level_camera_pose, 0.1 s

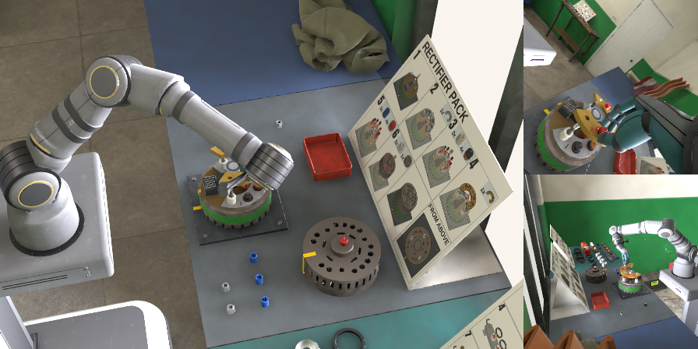R -51 1124 963, -4 98 18, -23 -19 96, 9, tips 12 27 104, 20 48 105, 5 49 103. Base. Camera 1279, -2 76 65, 100 2 0
R487781491496598518477481596009t500500500i500500500m500500500 B500500500

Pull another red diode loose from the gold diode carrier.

R487782492496598518477481596000t503522491i499493497m500495497
